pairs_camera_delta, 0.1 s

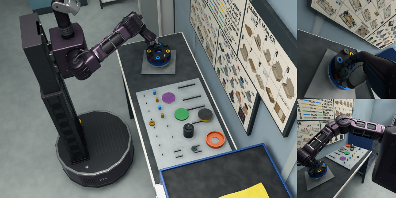R 18 -319 2124, 7 62 78, 91 28 -30, 35, tips 13 16 105, 20 64 105, 5 63 105, -8 34 53, -18 33 49. Base. Camera 1577, -7 -62 -78

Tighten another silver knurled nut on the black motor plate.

position x=+0 y=+0 z=+0 rotation rx=-1.1 ry=-10.0 rz=-12.5 grip=-1 thumb thumb_x=+0 thumb_y=+0 thumb_z=+0 index index_x=+0 index_y=+0 index_z=+0 middle middle_x=+0 middle_y=+0 middle_z=+0 ring ring_x=+0 ring_y=+0 ring_z=+2 little little_x=+0 little_y=+0 little_z=+1 | base forward=+0 left=+0 turn_left=+0.0
